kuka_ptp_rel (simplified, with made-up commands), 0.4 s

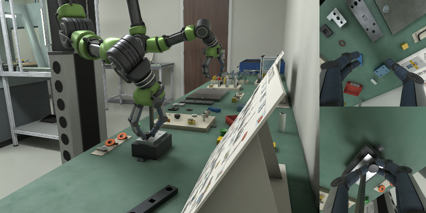R joints 20 22 62 37 -83 101, 579 -332 70, -12 1 -99, -53 -85 6, 14, tips 0 -17 143, 12 15 145, -12 15 145. L joints 10 2 105 -30 -80 -131, 501 348 166, 0 0 -100, 50 87 0, 60, tips 0 39 146, 12 -38 146, -12 -38 146. Torso joints 817. Base. Camera 1012 -900 313, -55 81 -23, 83 56 -3

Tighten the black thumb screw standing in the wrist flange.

R: PTP_REL {A1 -1.98, A2 -7.98, A3 11.56, A4 -16.27, A5 21.25, A6 46.06}
R: GRIP(0.0)
R: SET_thumb({thumb_x 0.0, thumb_y -0.3, thumb_z 0.9})
L: PTP_REL {A1 -0.05, A2 -0.03, A3 0.05, A4 -0.04, A5 -0.03, A6 0.03}
L: GRIP(59.8)
